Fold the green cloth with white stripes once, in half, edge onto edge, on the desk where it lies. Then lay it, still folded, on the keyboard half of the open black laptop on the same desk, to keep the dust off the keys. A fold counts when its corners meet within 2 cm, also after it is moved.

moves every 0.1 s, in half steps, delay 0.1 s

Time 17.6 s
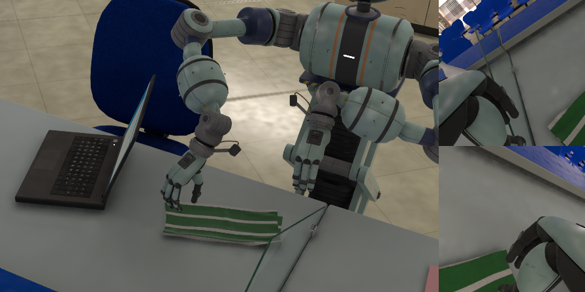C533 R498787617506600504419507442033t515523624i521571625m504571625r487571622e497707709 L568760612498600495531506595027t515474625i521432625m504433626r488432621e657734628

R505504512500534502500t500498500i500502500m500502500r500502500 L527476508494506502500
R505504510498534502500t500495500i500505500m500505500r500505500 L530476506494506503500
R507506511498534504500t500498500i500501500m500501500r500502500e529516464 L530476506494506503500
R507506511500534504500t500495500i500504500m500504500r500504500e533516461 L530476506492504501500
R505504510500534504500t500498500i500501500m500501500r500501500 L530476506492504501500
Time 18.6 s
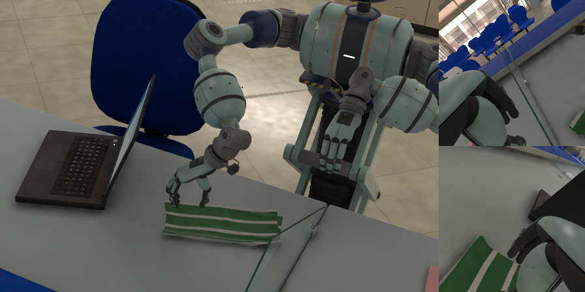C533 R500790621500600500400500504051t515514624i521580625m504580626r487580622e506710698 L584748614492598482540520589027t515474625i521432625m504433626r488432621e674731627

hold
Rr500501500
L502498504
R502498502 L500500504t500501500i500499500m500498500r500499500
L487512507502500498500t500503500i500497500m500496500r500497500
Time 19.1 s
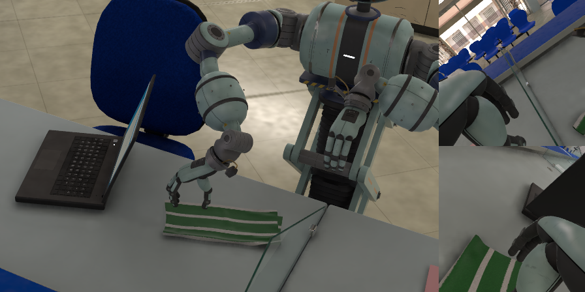C533 R500791622499600499401500511059t515509624i521583625m504583625r487584622e507711697 L585747614491598481540521589027t515474625i521432625m504433626r488432621e676730627

L471526512504498494500t500501500i500499500m500499500r500499500
L453542516505494492500t500504500i500496500m500497500r500496500
L440556519505492490500t500501500i500499500m500499500r500499500e426520500
L436564521505492490500t500505500i500496500m500496500r500496500e417520505
L438564519507492491500t500501500i500499500m500499500r500499500
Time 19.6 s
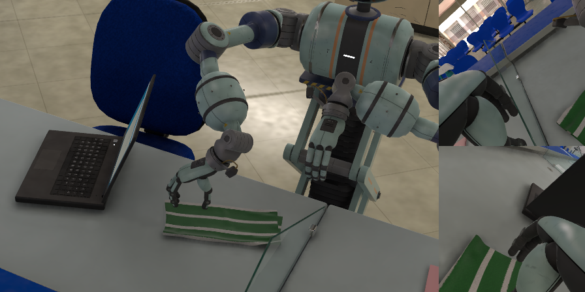C533 R500791622499600499401500511059t515509624i521583625m504583625r487584622e507711697 L574758617499599485538515591034t515477625i521429625m504429626r487428621e664733627

L449564516507492491500t500504500i500496500m500496500r500496500
L461562513505494492500t500506500i500494500m500494500r500494500
L471560510504496494500t500510500i500491500m500491500r500491500
L479558506504498496500t500511500i500489500m500489500r500489500
L486560503502498496500t500512500i500489500m500489500r500489500
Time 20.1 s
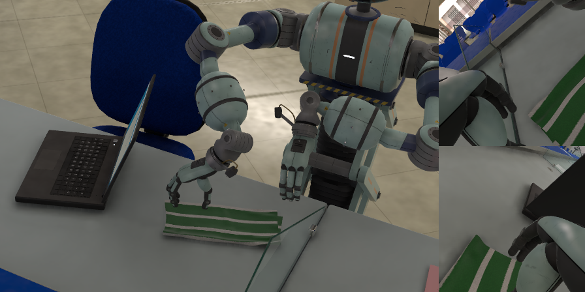C533 R500791622499600499401500511059t515509624i521583625m504583625r487584622e507711697 L562775620507599490533507594051t515486625i521420625m504420626r487419621e648740630

L488560501502498494500t500511500i500489500m500489500r500489500e483528511
L490562501502498494500r500493500e483524511
L492558501502498496500
L494550502502500498500
L496536500502500498500
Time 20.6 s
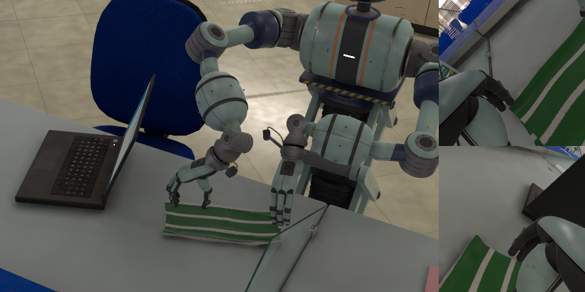C533 R500791622499600499401500511059t515509624i521583625m504583625r487584622e507711697 L559792620512599493531503595076t515499625i521408625m504408626r487407621e644748633

L498518502
hold
hold
hold
L500504502
L498516502
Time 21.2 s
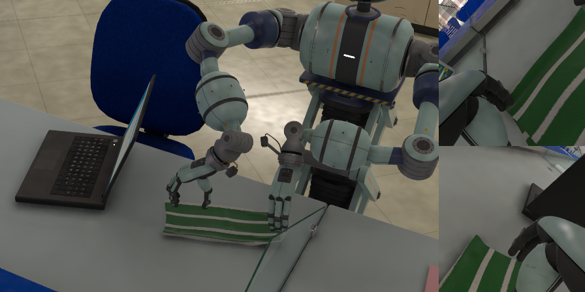C533 R500791622499600499401500511059t515509624i521583625m504583625r487584622e507711697 L559796619513599494531502595077t514499625i521408625m504408626r487407621e643750634

L496522504
L498520504
L502518502
L504514502
L504508502
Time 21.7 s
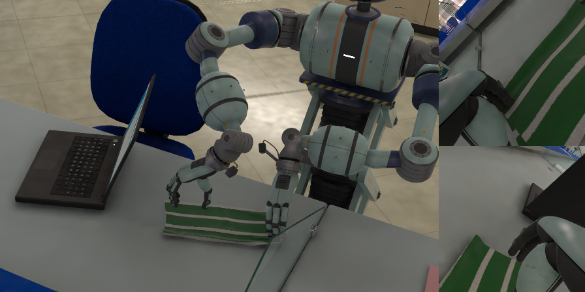C533 R500791622499600499401500511059t515509624i521583625m504583625r487584622e507711697 L558802620513599494531502595077t514499625i521408625m504408626r487407621e643753635

L502508502t501500500
hold
L504506502
hold
L502504502t502499500
hold
Lm501500499
Li499501500
hold
Lt502498500m500501500r500501500
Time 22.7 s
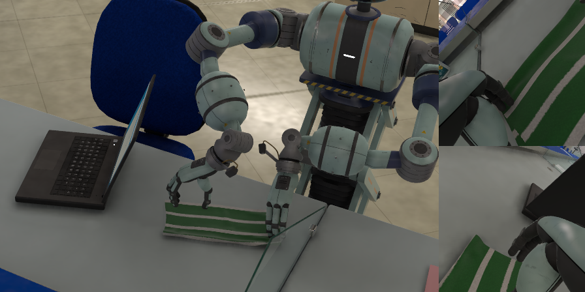C533 R500791622499600499401500511059t515509624i521583625m504583625r487584622e507711697 L558802619512599494532502595077t514499624i520408625m505408625r487407621e643753635

L504498502t501498500i500501500r500504500
L504490502t501489501i500506501m500503501r500506500
L502488500502500500500t501482500i500510500m500506500r500506500
L500494496504502502500t501482500i500511500m500506500r500504500
L502498494t500506500i501497500m500499500r500497500
L502498498502500500500
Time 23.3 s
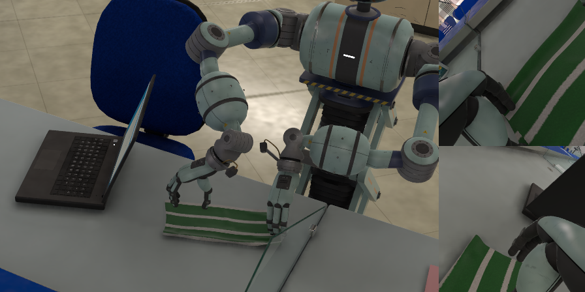C533 R500791622499600499401500511059t515509624i521583625m504583625r487584622e507711697 L558801619512599496532500595051t516482625i520418626m504414625r487414621e643753634

hold
hold
L502498502
L502504502
R502498504 L500510502
L500510504
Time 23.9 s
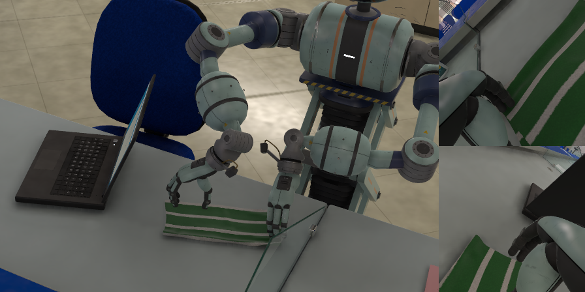C533 R500791622499600499401500511059t515509624i521583625m504583625r487584622e507711697 L558801618512599497532499595071t515496625i521410626m504410625r487410621e644753634

L502510504
Li500500499
hold
hold
Lt500500499m499500500
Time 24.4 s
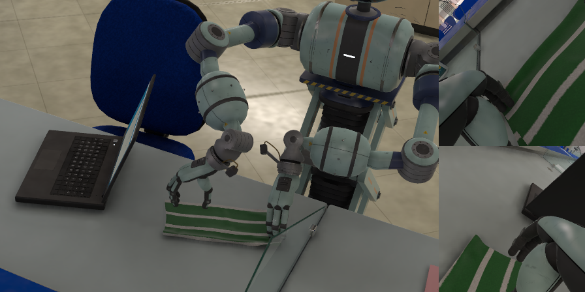C533 R501791622499600499401500511059t515509624i521583625m504583625r487584622e507711697 L558802618511599496532500595071t515496625i521410625m504410625r487410621e644754635

L504506504
hold
Li501500501
Lm500501500
hold
Lt500500501
L502508504500500500500
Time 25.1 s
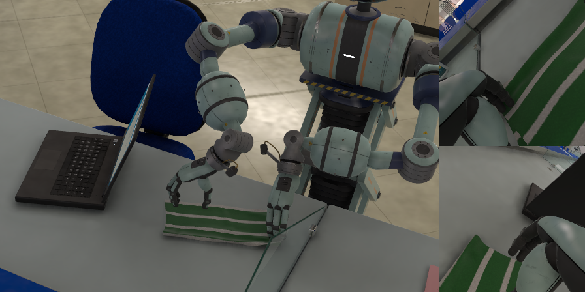C533 R501791622499600499401500511059t515509624i521583625m504583625r487584622e507711697 L558802618511599496532501595071t515496624i521410625m504410625r487410621e644754635

Li501500500
hold
L504510502
hold
Lm501500500
hold
Lt501502499i501499500m501498500r500498500
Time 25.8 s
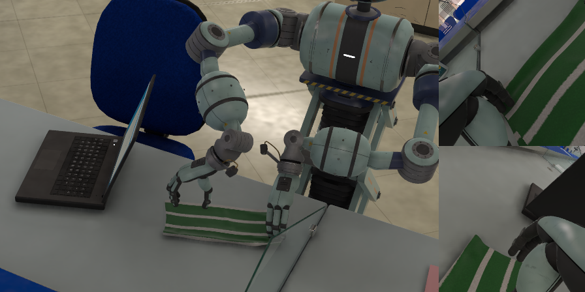C533 R501791622499600499401500511059t515509624i521583625m504583625r487584622e507711697 L558802618511599495532501595071t515496625i521410625m504411625r487410621e644754635

L504508502500498498500t501503499i501497500m500496500
L502508498i501498500m500497500
L502508496500496498500t501506500i501494500m500494500r500496500
L502508496t501502500i500498500m500498500r501500500
L502508496502496498500t500505500i500494500m499496500r500497500
L504508496502496500500i500496500m499500500r500499500
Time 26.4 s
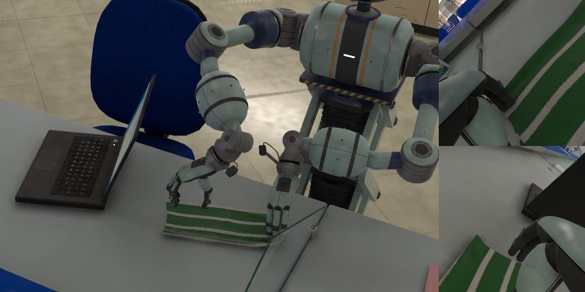C533 R501791622499600499401500511059t515509624i521583625m504583625r487584622e507711697 L558802617511599495530501595079t515500624i522407626m504405625r487406622e643754635

L504508496502496500500t500507500i500492499m500496500r500496500
L504508494502496498500t501504500i500495499m500499500r500499500
L504506494502494498500t500507499i500492499m500495500r500496500
L504506496t500510498i500492499m500492500r500494500
L504506498500498498500i500492498m500491500
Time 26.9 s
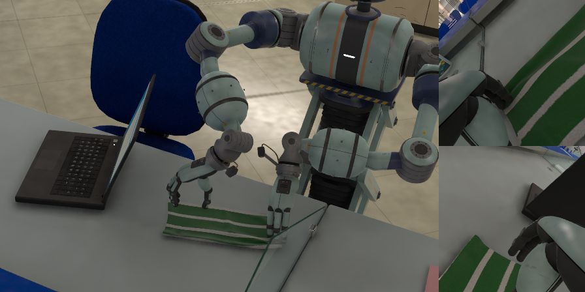C533 R501791622499600499401500511059t515509624i521583625m504583625r487584622e507711697 L558802616511599496526501597088t515505624i521401625m504403625r488403622e643754635

L504506500t500506498m500492500
Lt500500501i500498499
Lt500496502i500502502m500499501
Li500505502
Lt500496501m500502501
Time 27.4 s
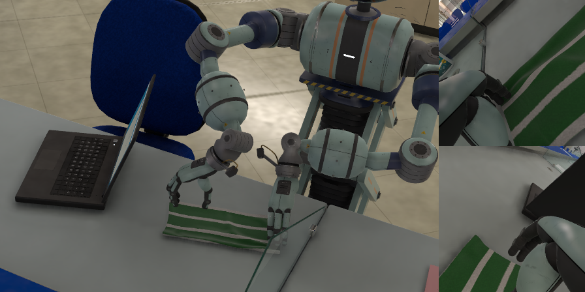C533 R501791622499600499401500511059t515509624i521583625m504583625r487584622e507711697 L558802615512599496525501597096t515512623i521393623m504394625r488398622e642754635

Lt500497501i499507502m500501501r500501500
Lt500489503i499511502m500505501r500505500
Lt500484503i500513502m500507500r500506500
Lt500488502i500509501
Lt500495501m500503500r500503500
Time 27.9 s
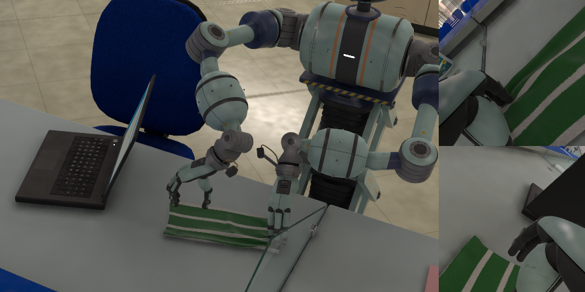C533 R501791622499600499401500511059t515509624i521583625m504583625r487584622e507711697 L558802615511599496525501597088t515503626i520403626m504398626r488402622e642754635

Lt501500500m500501500r500503500
Lt501502500i500502500r500503500
Lt501503499i500501500
Lt501503499m500499500
Lt501504499i501500500
Lr500501500
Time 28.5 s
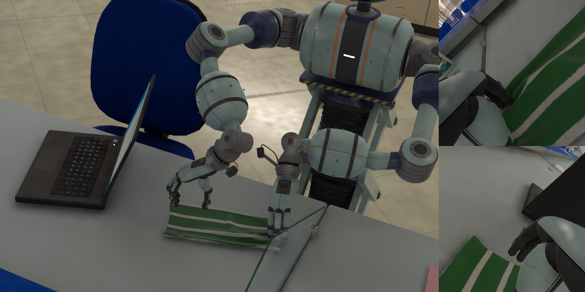C533 R501791622499600499401500511059t515509624i521583625m504583625r487584622e507711697 L558802615511599496525501597083t514501626i520406626m504401625r488407622e642754635

hold
hold
L504490502
L504470502
L502452500
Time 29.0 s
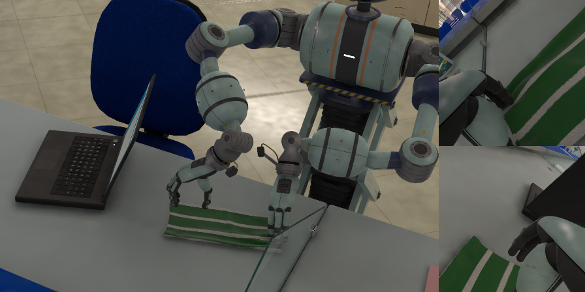C533 R500791622499600499401500511059t515509624i521583625m504583625r487584622e507711697 L558800615512599496525501597087t515505625i521406626m504400625r488408622e642754635

R502500504 L504440504500500500500t500503499i500493500m500498500r500490500
R502504502 L509428507498502504500
R502510502500502500500 L515422507496506506500e517466485
R504514500 L521412508495508508500e523460484
R504516500500502500500 L527406508495510510500t500501500e531464484
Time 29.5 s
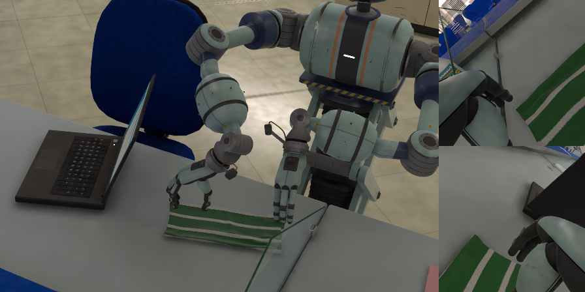C533 R501793621500600499401500512059t515509624i521583625m504583625r487584622e507712696 L560782616508599494528504596094t515507624i521399626m504399625r488398622e645746632

R502516500 L536408507493510509500e539466485
R502516502 L544414504493510509500
R502514502 L554420496493510509500
R502514504 L563428493491508507500
R502512504 L567434491491508507500
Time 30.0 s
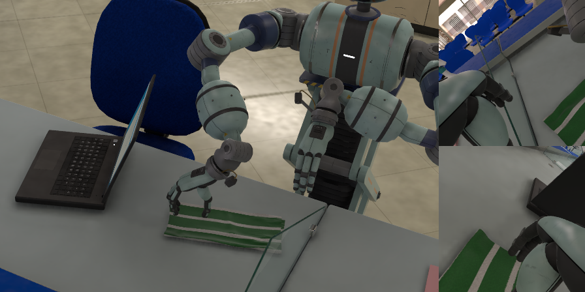C533 R501798621500600499401500512059t515509624i521583625m504583625r487584622e508715695 L572759616498599487536513592095t515508624i521399626m504399625r488398622e658737628

R502510504 L565440493493508507500
R502506504 L551454494494506505500
R502504502 L534468497496504504500
L518484499498502502500e520492502
R500500504 Le506496500
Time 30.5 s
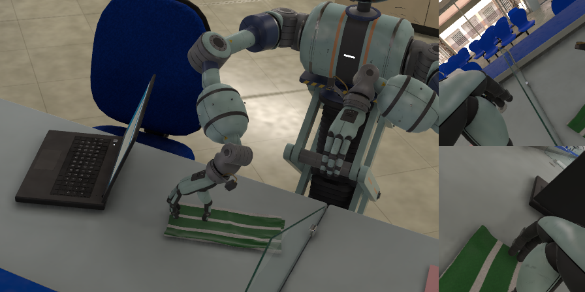C533 R501800621500600499401500512059t515509624i521583625m504583625r487584622e509717694 L585746613491598481540521589095t515508624i521399626m504399625r488398622e675732627

hold
hold
L500498502
hold
R502496504
hold
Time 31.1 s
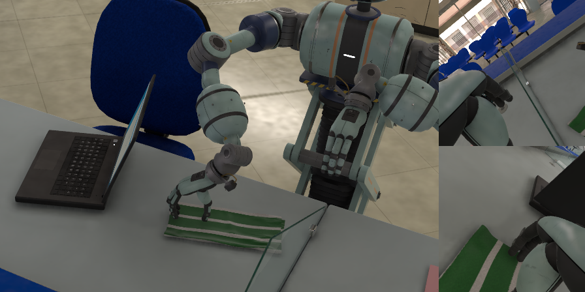C533 R501800621500600499401500512059t515509624i521583625m504583625r487584622e509717694 L585746613492598481541521589095t515508624i521399626m504399625r488398622e676731627

hold
R502498504
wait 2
L490512505502500498500t500498500m500501500r500502500
L473526506502498496500t500496501i500499500r500504500
L457544507504494494500t500489502i499503501m500503500r500505500
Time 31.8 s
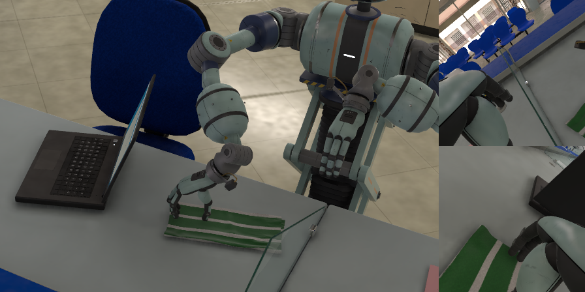C533 R501800621500600499401500512059t515509624i521583625m504583625r487584622e509717694 L584748614493598482541519589094t515507624i521399626m504399625r488399622e675731627

L445558508507492491500t500497500i499500500r500502500
L439566507507492489500t500498500i500503500m500505500r500504500
L437568507507492491500t500499499i500506499m500506500r500505500
L445570508507494491500t500494499i500509499m500509500r500505500
L455568506507494491500t500498499i500509499m500505500r500505500e447526512
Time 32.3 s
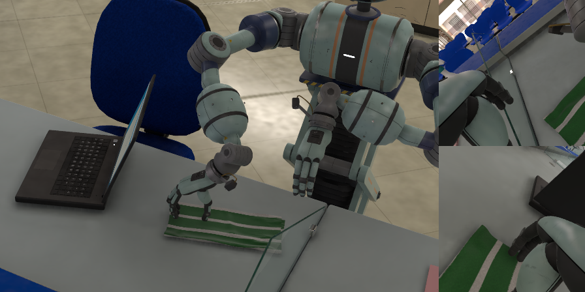C533 R501800621500600499401500512059t515509624i521583625m504583625r487584622e509717694 L568765615503599488535510593080t515500625i521405626m504405625r488406622e657738628

L468566503504496494500t500497500i500503500m500505500r500505500
L478560502502498496500m500501500
L484562503502498498500t500492501i500503501m500502500
L488564501502498498500t500499500i500501500
L492564499504498496500t500499500
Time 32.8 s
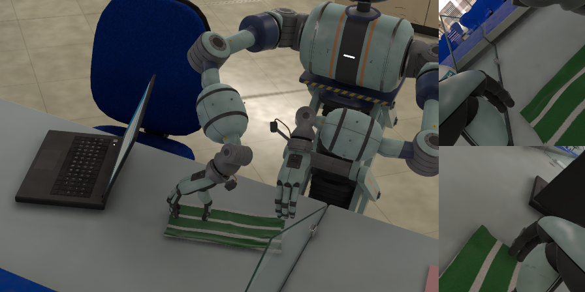C533 R501800621500600499401500512059t515509624i521583625m504583625r487584622e508717695 L561784615508599493533504594068t515494625i521412626m504411625r488411622e647745631

L492562499t500492500i500504500m500504500
L494554502502500498500t500500499i500501500m500501500e487518509
L496538502502500498500t500495500i500503500m500502500e487512507
L498516502t500504500i500498500m500498500
L502504502t500503500m500499500
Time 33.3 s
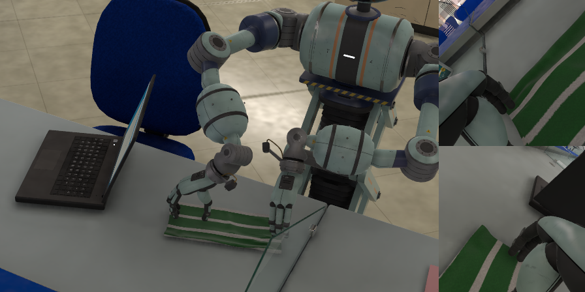C533 R501800621500600499401500512059t515509624i521583625m504583625r487584622e508717695 L559798614511599496532501595062t515491624i521414626m504414625r488411622e645751633

L502498502
L502498502
L502500502
L504508500
L504520500
L504522500
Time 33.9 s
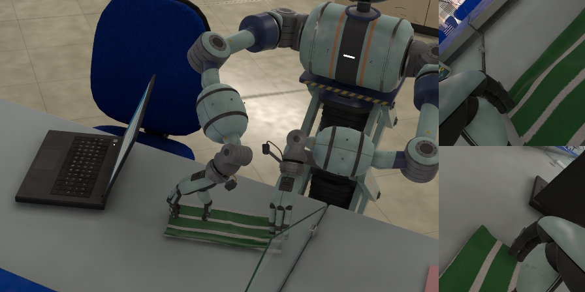C533 R501800621500600499401500512059t515509624i521583625m504583625r487584622e508717695 L559799614511599496532501595067t515494624i521412626m504413625r488411622e645752634

L502518502
L504514502
hold
R500500502500502500500 L502512502
L502510502i501500499
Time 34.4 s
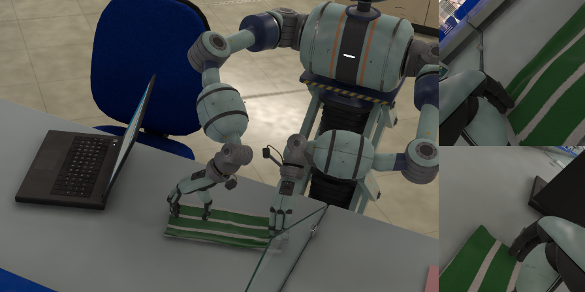C533 R501800621500600499401500512059t515509624i521583625m504583625r487584622e508717695 L559802614510599495532501595067t514494624i520412626m504413625r488411622e646754634

L504508502500500498500m500499500
hold
Lt501499500
hold
Li501500501
hold
Lt501500501i501499501m500499500r500499500
L502508500500498500500t501502501i501497501m500497500r500498500
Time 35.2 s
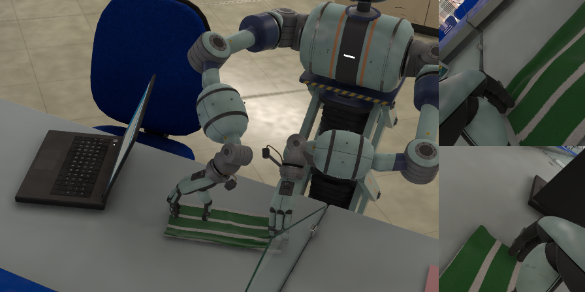C533 R501800621500600499401500513059t515509624i521583625m504583625r487584622e509717694 L559802614511599495532501595068t515494624i521412625m504412625r488411622e646754634

L502508498500496500500t501501501i501498500m500498500r500499500
L502508496500496498500t502504500i500495500m500496500r500497500
L502508496500496498500t502505500i500494499r500497500
R502500502 L502506496500496500500t502506499i500492499m500496500r500495500
L502506496500496500500t502506499i500493499r500497500
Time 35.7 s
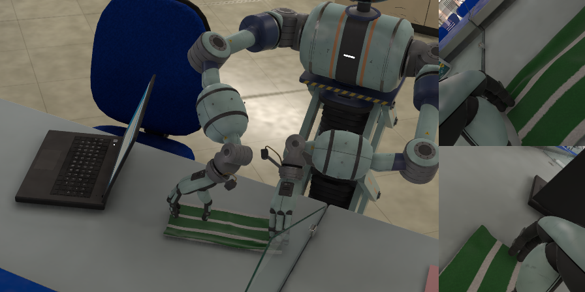C533 R501800621500600499401500513059t515509624i521583625m504583625r487584622e509717694 L559802613511599495529501596074t515498625i522409626m504408625r488408622e645754634

L502506498498496500500t502508499i499492499m500496500r500496500
L502506498498496500500m500496500
Lt502506500m500496500
Lt502503500i500501500m500497500
Li500504501
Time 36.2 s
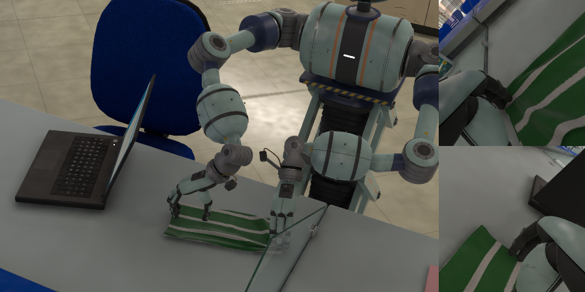C533 R501800621500600499401500513059t515509624i521583625m504583625r487584622e509717694 L559802611511599496526501597089t515505624i521399625m504403625r488403622e644754635

Lt501500500m500499500
Lt500494501i500505501m500502500r500504500
Lt500488502i500507501m500504500r500505500
hold
Lm500503500
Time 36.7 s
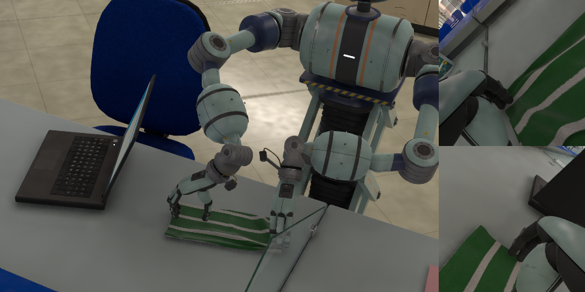C533 R501800621500600499401500513059t515509624i521583625m504583625r487584622e509717694 L559802611511599496526501597086t514504624i521404625m504404625r488406622e644754635

Lt501494500i500502500r500502500
L502504502t501498500i501500500
L504488502i500499500
L504468502i500501500r500502500
L503448506t501501500i499500500
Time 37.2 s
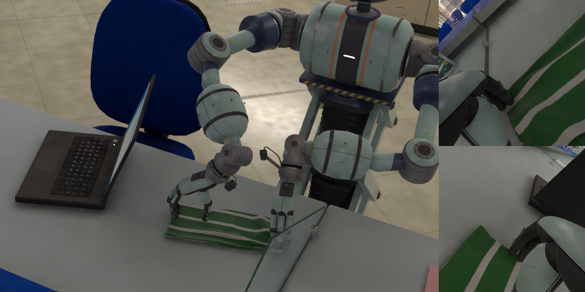C533 R501800621500600499401500513059t515509624i521583625m504583625r487584622e509717694 L560800612511599496526501597078t514499625i521406626m504407625r488409622e644754634

L507442515t501505499i500497499m500496500r500493500
L509448517
L505472510i500497500m500497500
L502492504t500501500
hold
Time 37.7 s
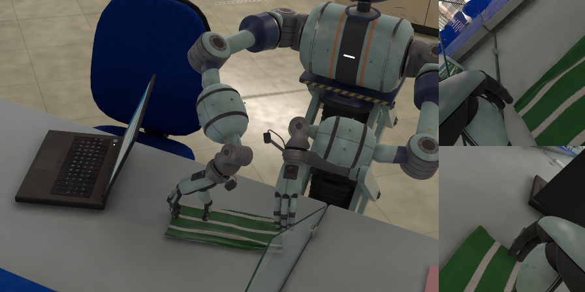C533 R501800621500600499401500513059t515509624i521583625m504583625r487584622e509717694 L561789614511599495526502597085t515503624i521403625m504403625r488403622e645749633

R502500504 L502498502
R506506504
R510514503
R506518502
R502518502
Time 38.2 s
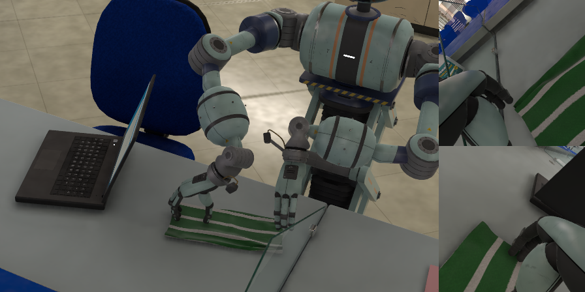C533 R502802621499600499401500513059t515509624i521583625m504583625r487584622e509718694 L561789614511599495526502597085t515503624i521403626m504403625r488403622e645749633

R502516504
R502514504t501501500i500501500
R502512504m501501501
R502510504t501501501
Ri500501501
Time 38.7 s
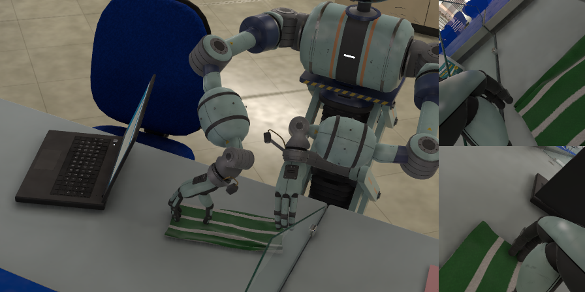C533 R502802621499600499401499513059t514509624i521583625m504583625r487584622e509719694 L561789614511599495526502597085t515503624i521403626m504403625r488403622e645749633

Rm500502501
R502510504m500502501
Rt502501500
hold
Ri501501500
Rt501501500i500499500m500498501r500498500
Rt500502500i500500499m500499500r500496500
R502508504t501510499i500496499m500497499r500495500
Rt501518498i500492499m500495499r500496500
Rt502522497i500489499m500493499r500497500
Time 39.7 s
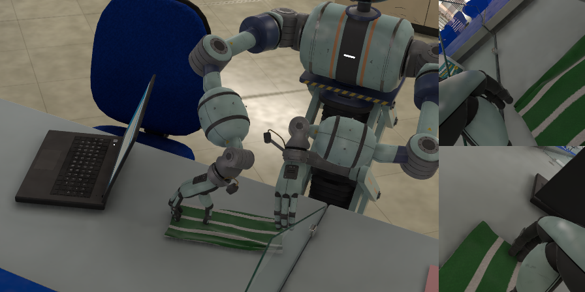C533 R502802621499600499401499513057t515511624i521583625m504583625r487581622e509719694 L561789614511599495526502597085t515503624i521403626m504403625r488403622e645749633

Rt501519497i500489499m500492500r500495500
Rt501513497i500489499m500492499r500493500
Rt500507499m500493500r500492500
R504508504i500494500m500494500r500493500
Rt499499501r500494500
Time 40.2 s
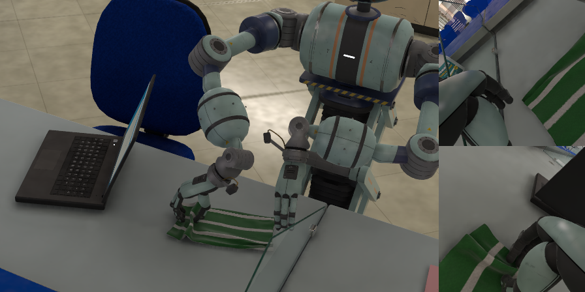C533 R502803621499600499401499513019t516536621i521568624m504571624r487572622e509719694 L561789614511599495526502597085t515503624i521403626m504403625r488403622e645749633

Rt499497502i500499501m500498501r500495500
Rt499495502r500496500
R504508504
Rt500495501i500502501r500501500
Rt499494502m500500501
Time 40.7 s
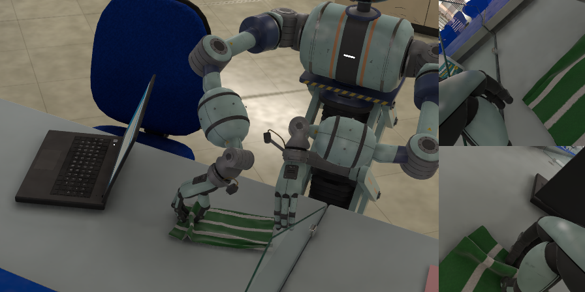C533 R502803621499600498401499513020t516532623i521566624m504567624r487565622e509719694 L561789614511599495526502597085t515503624i521403626m504403625r488403622e645749633

Rt500498501m500501501r500499500
Rt500505499i500499500m500499500
Rt501511497i500495499m500497499
Rt501513496i500493498m500496499r500499500
Rt501513496i500492498m500496499r500499500
R504506504m500497500r500498500
R504506504t500506498i500495499m500498500
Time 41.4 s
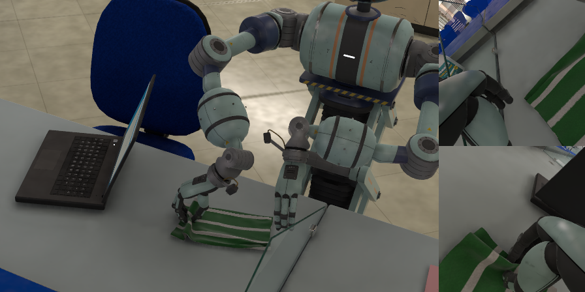C533 R502803621499600499401499513004t516543620i521561623m504564623r487564622e509719694 L561789614511599495526502597085t515503624i521403626m504403625r488403622e645749633

Rt500506498m500498500r500498500
R504508504i500494499m500498500
Rt501507498m500497500r500498500
hold
Ri499493498r500498500
Rt500508497m500497499
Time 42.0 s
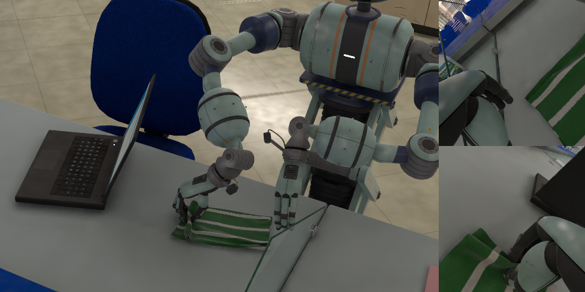C533 R502803621499600498401499513002t517544621i521560624m504562624r487560622e509719694 L561789614511599495526502597085t515503624i521403626m504403625r488403622e645749633

hold
Rr500499500
hold
R500506502 L502496502
R492494495500496500500 L504488502500502502500
R483476489496494500500m500497499 L506476502498502502500
R472454480494492502500i500493498 L508462505498502504500
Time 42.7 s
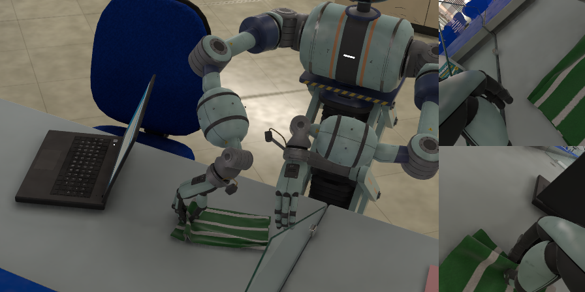C533 R501802619499600498401499511000t516545621i520560624m504561624r487558622e509719694 L561787614510599495527502596085t515503624i521403626m504403625r488403622e645749633

R464440475494490503500t501508497 L509454509498504504500
R460436473492490503500m500497500r500499500 L513452509498504504500
R460436473492490503500t501509497i500493498 L512452505498504504500
R460436471492490503500t501509496i500492498e517492485 L510452505498504504500
R462438471494490503500t501510496m501496499r500499500 L511452507498504504500
